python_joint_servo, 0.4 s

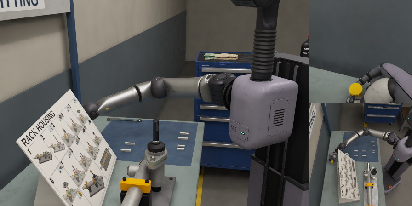R joints 74 65 95 67 84 22 -117, 658 -387 33, 48 53 -70, 74 -67 0, 11, tips 13 22 104, 13 54 106, 6 37 55, -8 35 49. Torso joints 734. Base. Camera 782 759 572, -41 -86 -31, -90 43 -1
arm.servo_j([1.285, 1.138, 1.663, 1.177, 1.474, 0.392, -2.050])
arm.gripper.move(0.011)
arm.move_thumb(0.013, 0.022, 0.104)
arm.move_index(0.013, 0.054, 0.106)
arm.move_middle(0.006, 0.037, 0.055)
arm.move_ring(-0.008, 0.035, 0.049)
torso.move(0.734)
base.move(0.000, 0.000, 0.000)

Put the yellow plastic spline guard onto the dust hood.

arm.servo_j([1.312, 1.172, 1.669, 1.209, 1.489, 0.425, -2.059])
arm.gripper.move(0.000)
arm.move_thumb(0.013, 0.030, 0.103)
arm.move_index(0.014, 0.046, 0.104)
arm.move_middle(0.005, 0.037, 0.056)
